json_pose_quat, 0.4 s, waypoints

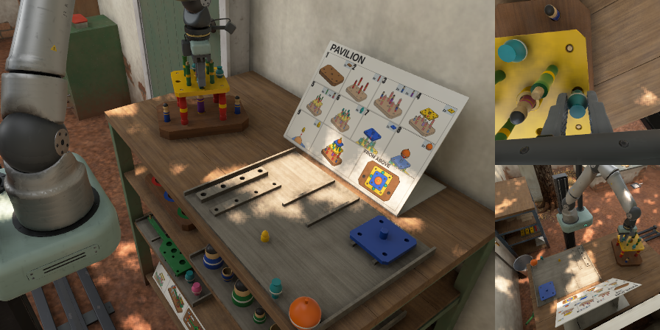R 509 242 1029, -1 0 -100, -36 -93 0, 23. Base. Camera -2 -743 1533, 46 67 -59, 83 -56 0
{"arm": {"position": [0.509, 0.242, 1.029], "rotation": [0.000, -0.983, 0.183, 0.003], "gripper": 0.023}, "base": [0.000, 0.000, 0.000]}

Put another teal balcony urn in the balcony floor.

{"arm": {"position": [0.511, 0.242, 1.028], "gripper": 0.019}}
